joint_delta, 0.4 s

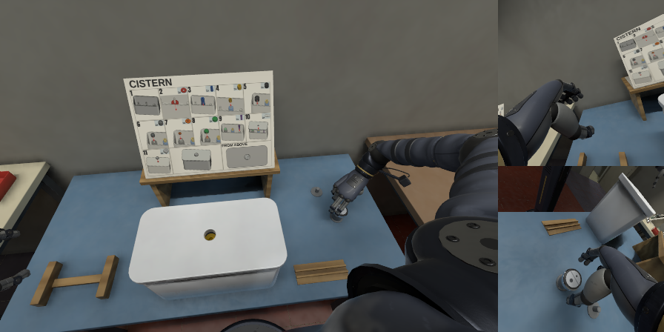R joints 56 71 -105 60 142 -68 -138, 344 -514 85, 0 0 -100, -18 98 0, 76, tips 15 1 125, 24 92 126, 6 92 125, -10 40 66, -21 39 59. L joints -46 69 20 132 -7 -19 87, 458 311 331, 55 -31 -78, -82 0 -57, 65, tips 15 -7 124, 21 -86 125, 4 -86 125, -12 -87 122, -28 -90 109. Torso joints 811. Base. Head -26 49. Camera 120 -34 779, 59 -28 -76, -44 -90 0

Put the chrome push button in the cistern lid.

R462465510450522503470501t500500500i500500500m500501500r500500499l500500500 L499499501500500501499499t500500500i500500500m500500500r500500500l500499500 B500500500 E501500
